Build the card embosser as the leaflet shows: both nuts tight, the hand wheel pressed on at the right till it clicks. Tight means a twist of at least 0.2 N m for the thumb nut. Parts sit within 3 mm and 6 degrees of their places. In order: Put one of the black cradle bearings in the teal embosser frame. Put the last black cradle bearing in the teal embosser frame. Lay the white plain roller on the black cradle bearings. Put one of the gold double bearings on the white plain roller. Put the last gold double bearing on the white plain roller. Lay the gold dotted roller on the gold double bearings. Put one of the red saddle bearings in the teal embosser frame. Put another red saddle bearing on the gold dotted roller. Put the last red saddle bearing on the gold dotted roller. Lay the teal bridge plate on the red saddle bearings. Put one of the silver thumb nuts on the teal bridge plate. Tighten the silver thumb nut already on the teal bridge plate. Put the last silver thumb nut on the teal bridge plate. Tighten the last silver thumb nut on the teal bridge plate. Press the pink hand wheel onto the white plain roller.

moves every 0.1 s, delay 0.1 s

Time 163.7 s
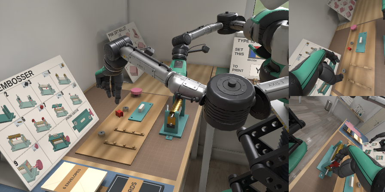C525 R535609495502600496475497403017t515530624i523563625m506562626r490543556l478542551e599552577 L474593453500600499541499409040t515481624i523426625m506426625r490460566l479461560e542559374

R482466499500505500500t500493500i500506500m500506500r500499504l500499503
R465477498500510500500t500494500i501505500e478490491
R449491498501515500500t501496500m500504500r500498507l501498506
R442502499501517500500l500499503
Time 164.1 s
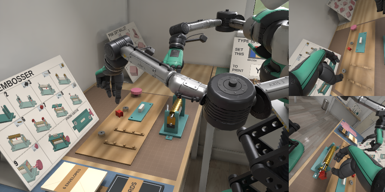C525 R529597495502600496469497405028t514525625i523568625m506568626r490542559l478541553e595549576 L474593453500600499541499409040t515481624i523426625m506426625r490460566l479461560e542559374

R440511498501517500500r500500504
R441516498501517501500r500500502l500500502
R442521498501517501500r500500502e467502477
R443524498502517501500
